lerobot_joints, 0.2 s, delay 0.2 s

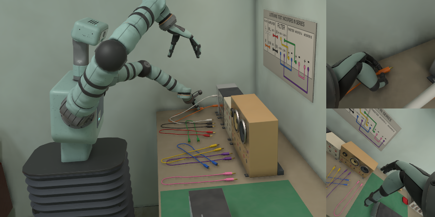R joints 142 69 -84 96 -109 110 -151, 457 -138 1305, -5 10 -99, 100 -7 -6, 81, tips 13 -10 103, 18 89 104, 3 90 105. L joints 77 70 -116 56 -132 40 -43, 578 646 806, 50 4 -87, 7 -100 0, 2, tips 14 -28 90, 16 -48 91, 6 -37 55. Torso joints 225. Base. Camera 377 -1438 1562, -1 94 -33, 100 -2 -9
{"right_j1.pos": 141.6, "right_j2.pos": 69.1, "right_j3.pos": -84.0, "right_j4.pos": 95.9, "right_j5.pos": -109.2, "right_j6.pos": 110.1, "right_j7.pos": -151.2, "right_grip.pos": 100, "right_thumb_x.pos": 12.6, "right_thumb_y.pos": -10.3, "right_thumb_z.pos": 103.3, "right_index_x.pos": 17.8, "right_index_y.pos": 89.0, "right_index_z.pos": 104.3, "right_middle_x.pos": 3.4, "right_middle_y.pos": 89.6, "right_middle_z.pos": 105.3, "left_j1.pos": 76.6, "left_j2.pos": 70.3, "left_j3.pos": -116.1, "left_j4.pos": 56.1, "left_j5.pos": -132.2, "left_j6.pos": 40.4, "left_j7.pos": -43.4, "left_grip.pos": 2, "left_thumb_x.pos": 14.4, "left_thumb_y.pos": -27.6, "left_thumb_z.pos": 89.6, "left_index_x.pos": 15.7, "left_index_y.pos": -47.9, "left_index_z.pos": 91.1, "left_middle_x.pos": 5.7, "left_middle_y.pos": -36.5, "left_middle_z.pos": 54.8, "t1.pos": 224.6, "forward.pos": 0.0, "left.pos": 0.0, "turn_left.pos": 0.0}

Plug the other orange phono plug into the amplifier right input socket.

{"right_j1.pos": 141.6, "right_j2.pos": 69.2, "right_j3.pos": -84.0, "right_j4.pos": 96.0, "right_j5.pos": -109.2, "right_j6.pos": 110.0, "right_j7.pos": -151.2, "right_grip.pos": 100, "right_thumb_x.pos": 12.6, "right_thumb_y.pos": -10.3, "right_thumb_z.pos": 103.3, "right_index_x.pos": 17.8, "right_index_y.pos": 89.0, "right_index_z.pos": 104.3, "right_middle_x.pos": 3.4, "right_middle_y.pos": 89.6, "right_middle_z.pos": 105.3, "left_j1.pos": 88.3, "left_j2.pos": 79.9, "left_j3.pos": -117.6, "left_j4.pos": 71.8, "left_j5.pos": -135.9, "left_j6.pos": 48.4, "left_j7.pos": -49.2, "left_grip.pos": 0, "left_thumb_x.pos": 15.4, "left_thumb_y.pos": -35.1, "left_thumb_z.pos": 87.1, "left_index_x.pos": 16.9, "left_index_y.pos": -40.9, "left_index_z.pos": 88.6, "left_middle_x.pos": 5.7, "left_middle_y.pos": -37.0, "left_middle_z.pos": 53.6, "t1.pos": 224.7, "forward.pos": 0.0, "left.pos": 0.0, "turn_left.pos": 0.0}
